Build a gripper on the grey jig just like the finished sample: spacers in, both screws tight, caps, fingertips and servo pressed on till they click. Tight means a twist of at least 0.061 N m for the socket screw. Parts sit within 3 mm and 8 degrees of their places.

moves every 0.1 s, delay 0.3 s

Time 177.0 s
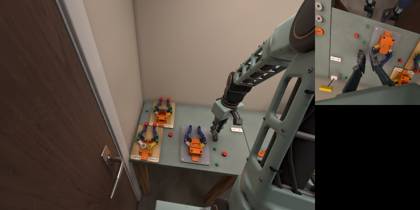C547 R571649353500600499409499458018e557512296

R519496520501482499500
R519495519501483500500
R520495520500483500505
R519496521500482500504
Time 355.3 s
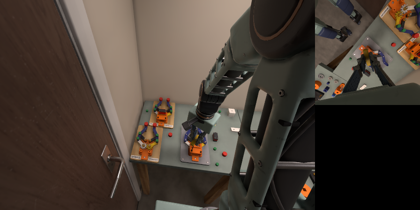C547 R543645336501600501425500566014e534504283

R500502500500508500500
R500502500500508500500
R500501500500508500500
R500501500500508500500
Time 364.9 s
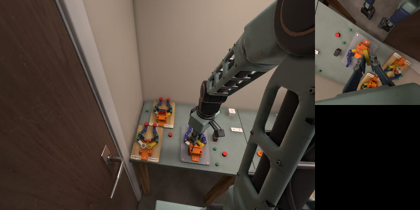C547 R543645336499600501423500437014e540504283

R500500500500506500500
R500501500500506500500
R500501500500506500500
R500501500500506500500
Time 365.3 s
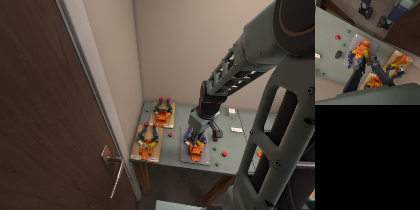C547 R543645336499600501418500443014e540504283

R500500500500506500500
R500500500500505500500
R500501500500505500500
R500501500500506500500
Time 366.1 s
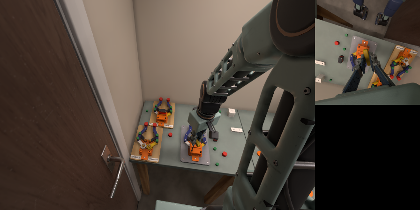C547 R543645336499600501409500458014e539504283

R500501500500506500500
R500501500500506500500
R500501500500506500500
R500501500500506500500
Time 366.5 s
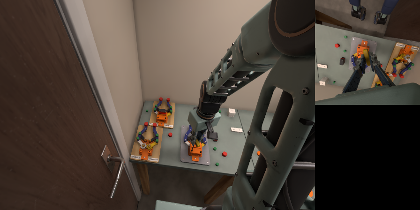C547 R543645336500600501406500467014e539504283

R500500500500505500500
R500500500500505500500
R500500500500506500500
R500501500500506500500
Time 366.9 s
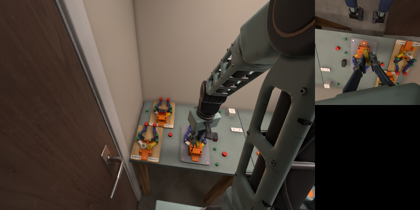C547 R543645336500600501403500475014e539504283

R500501500500506500500
R500501500500506500500
R500501500500506500500
R500500500500505500500
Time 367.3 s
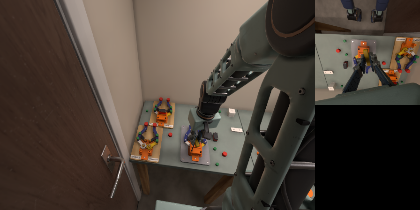C547 R543645336500600501401500483014e538504283

R500500500500505500500
R500500500500506500500
R500501500500506500500
R500501500500506500500
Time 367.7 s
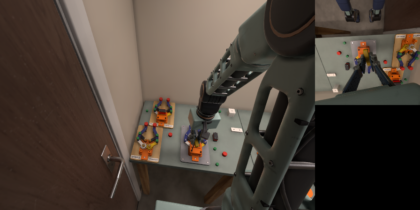C547 R543645336500600501400500492014e538504283

R500501501499506500500
R500501501499505500500
R500500500500505500500
R500500499501506500500
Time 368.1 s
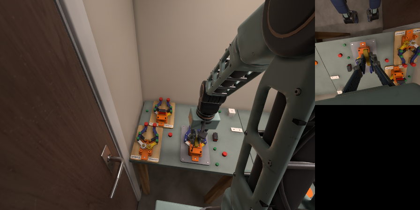C547 R543645336500600501400500501014e538504283

R500501500500506500500
R500501500500506500500
R500501500500506500500
R500500500500506500500
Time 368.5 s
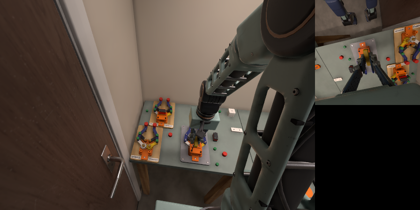C547 R543645336500600501400500510014e537504283

R500500500500505500500
R500500500500505500500
R500500500500506500500
R500501500500506500500
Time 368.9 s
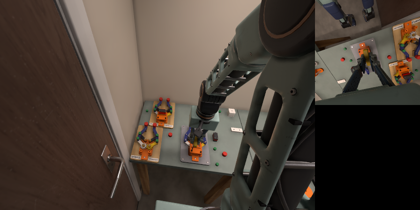C547 R543645336500600501402500517014e537504283

R500501500500506500500
R500501500500506500500
R500501500500505500500
R500500500500505500500
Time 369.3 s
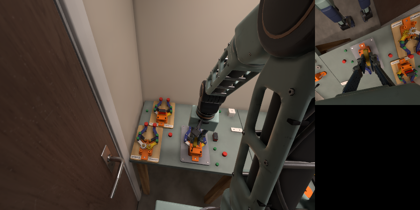C547 R543645336500600501404500527014e536504283

R500500500500506500500
R500500500500506500500
R500501500500506500500
R500501500500506500500
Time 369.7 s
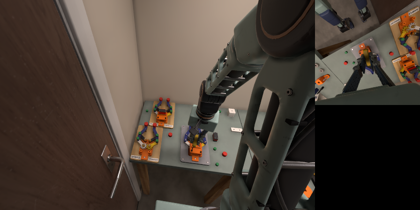C547 R543645336500600501406500535014e536504283

R500501500500505500500
R500501500500505500500
R500500500500506500500
R500500500500506500500
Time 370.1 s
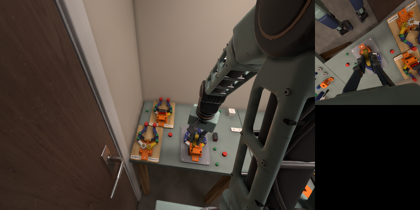C547 R543645336500600501410500543014e536504283

R500500500500506500500
R500501500500506500500
R500501500500505500500
R500501500500505500500
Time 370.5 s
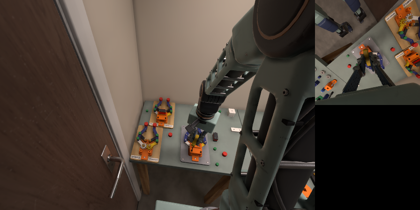C547 R543645336500600501413500550014e535504283

R500501500500506500500
R500500500500506500500
R500500500500506500500
R500501500500506500500
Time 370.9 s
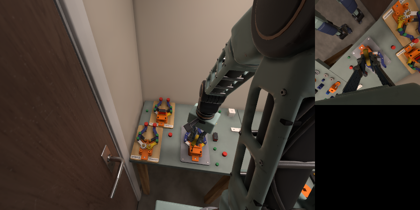C547 R543645336500600501419500558014e535504283

R500501500500505500500
R500501500500505500500
R500500500500506500500
R500500500500506500500
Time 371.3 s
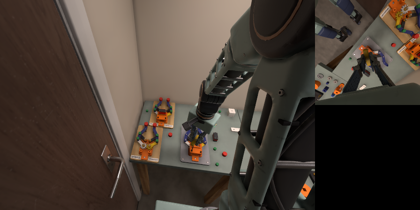C547 R543645336500600501424500565014e535505283

R500501500500505500500
R500501500500505500500
R500501501499506500500
R500500501499506500500
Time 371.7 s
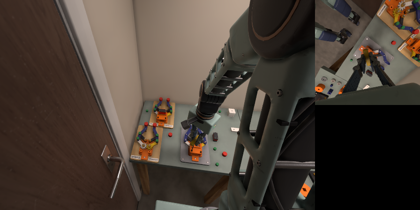C547 R543645336500600501430500571014e534505283

R500500500500505500500
hold
hold
hold
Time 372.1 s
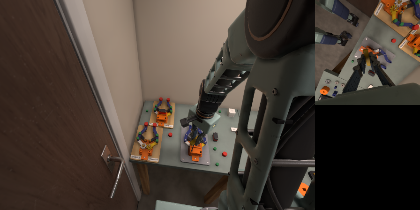C547 R543645336500600500436500577014e534505284

hold
R500501500
R500502500
R500503500
hold
R500502500
hold
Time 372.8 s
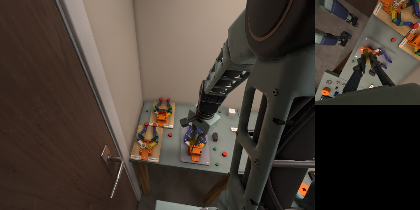C547 R543645336500600500437500578014e534505284

hold
hold
R500502500
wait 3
R500503500
hold
hold
R500503500500501500500
R500504500500507500500
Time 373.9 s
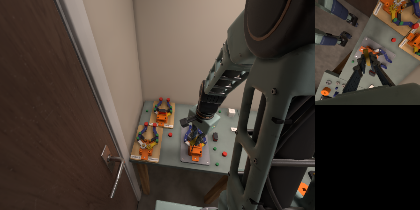C546 R543645336500600500437500578014e534505284

R500504500500514500500
R499503500500517499500
R500503500500517500500
R500503500500517500500
R500503500500518500500
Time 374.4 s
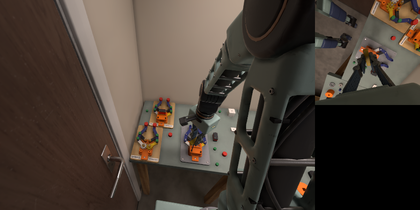C546 R543645336500600500443500582014e533505285

R500503499500518500500
R500504499500518500500
R500504499500518500500
R500503499500518500500
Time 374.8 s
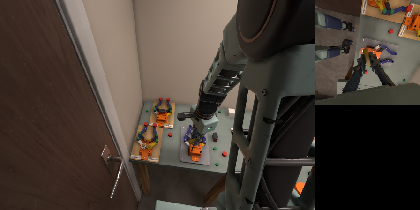C546 R543645336501600500469500595014e531505285

R500503499500517500500
R500503499500517500500
R500504499500518500500
R500504500499518500500
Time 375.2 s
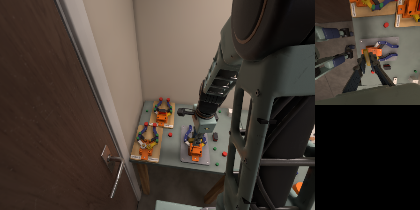C547 R543645336501600500496500600014e530505284

R500504500499518500500
R499503499500518499500
R499503499500518499500
R500503499500518500500
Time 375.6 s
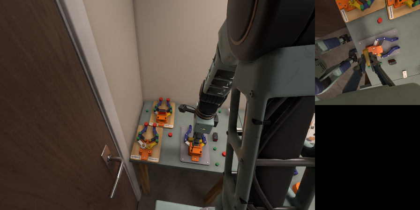C546 R543645336500600500518500598014e529506285

R501504499500518501500
R500504499500518500500
R499503500499517499500
R500503500499517500500
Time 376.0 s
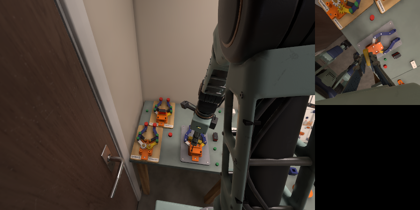C547 R543645336501600500547500588014e527506285

R500503499500518500500
R500504499500519500500
R500504499500518500500
R500503499500518500500
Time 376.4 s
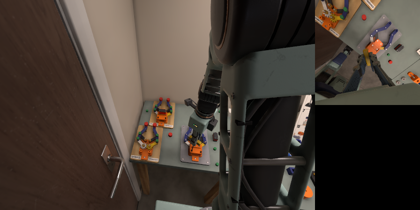C547 R543645336501600499568500574014e525506285

R500503499500518500500
R500504500499517500500
R500503500499517500500
R500503499500518500500
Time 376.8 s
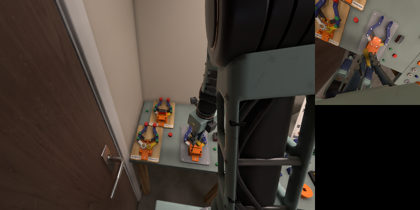C547 R543645336500600500585500552014e523507285

R500504499500518500500
R500503499500518500500
R499503500499518499500
R499504500499518499500
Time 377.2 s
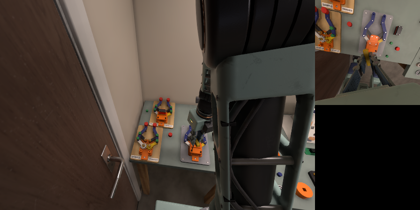C547 R543645336500600499596500529014e522507285

R500504499500517500500
R500503499500518500500
R500503499500518500500
R500503500499518500500
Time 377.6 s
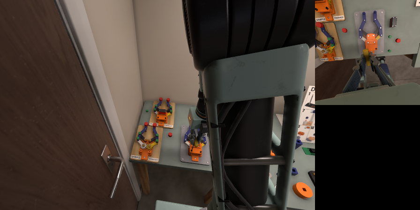C546 R543645336500600499600500502014e519508286

R500504499500518500500
R500503499500516500500
R500499499
R500498500499500500500
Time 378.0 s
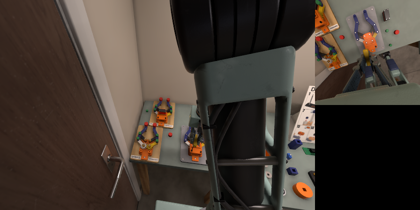C546 R543645336500600499597500476014e517509286

R500498501499496500500
R500499499500496500500
R500498499500497500500
R500497500
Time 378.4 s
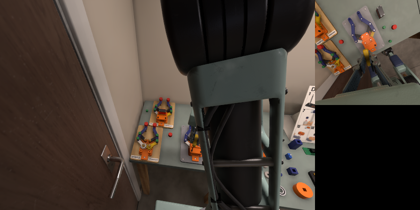C547 R543645336500600499593500464014e515509285

R500497501
R500498500
R500498500
hold
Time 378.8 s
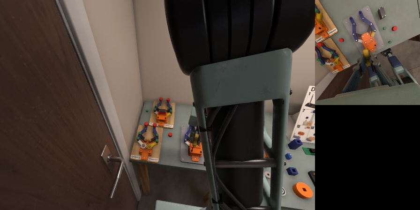C547 R543644336500600499595500468014e516508285

hold
hold
R500500500
hold
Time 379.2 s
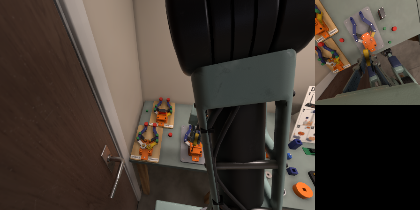C547 R543643336500600499595500468014e516508284

hold
Re496501500
R500500500500490500500e496502501
R500500500500472500500
R500500500500460500500
R500500500500455500500
R500500500500455500500
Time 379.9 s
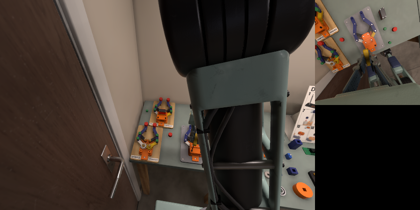C547 R543643336500600499597500474014e515508284

R501500500500456501500
R501500500500455501500
R499499500500456500500
R499499500500455500500
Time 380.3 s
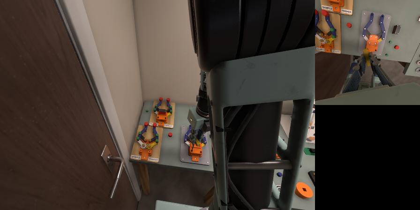C547 R543643336501600499596500529014e520507284

R500500500500455500500
R500500500500456500500
R500500500500456500500
R500500500500456500500
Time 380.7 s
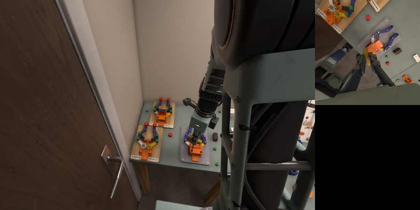C547 R543643336501600499548500588014e526505283

R501500500500455501500
R500500500500455501500
R500500500500456500500
R499500500500455499500
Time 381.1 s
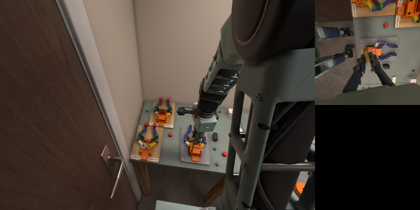C547 R543643336501600500483500598014e530505282

R500500500500455500500
R500500500500456500500
R500500500500455500500
R500499500500455500500
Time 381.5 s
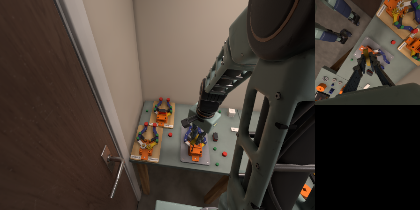C547 R543643336501600501424500565014e533504282

R500499500500455500500
R500500500499455500500
R500501501499455500500
R500500500500455500500
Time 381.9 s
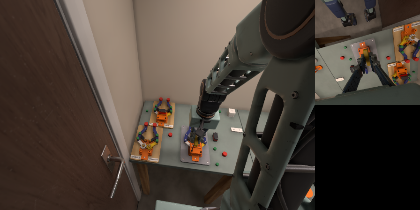C547 R543643336500600501401500512014e537504282

R500500500500454500500
R500500499500455500500
R500500500500455500500
R501500500500466501500
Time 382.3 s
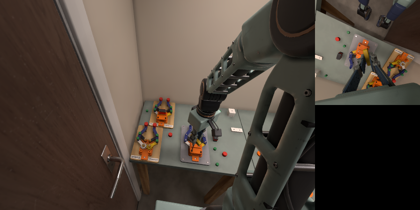C547 R543643336500600500420500440014e539504282

R500500500500484500500
R500500500500496500500
hold
R500500500
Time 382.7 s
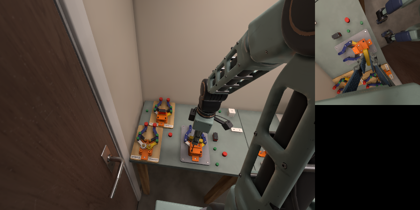C547 R543643336499600500471500404014e542504282

hold
hold
hold
R500501500
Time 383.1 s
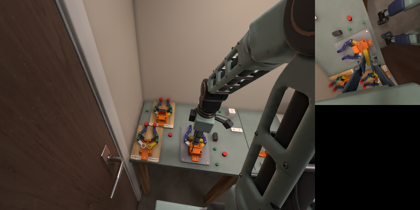C547 R543643336499600500474500403014e542504282

R500502500
R500502500
R500502500
R500502500
R500502500
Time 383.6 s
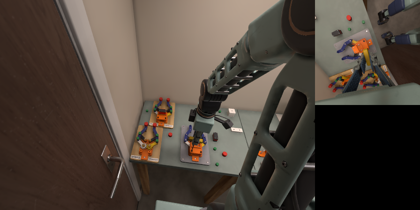C547 R543644336499600500474500403014e542504282

R500502500
R500503500
hold
R500502500
hold
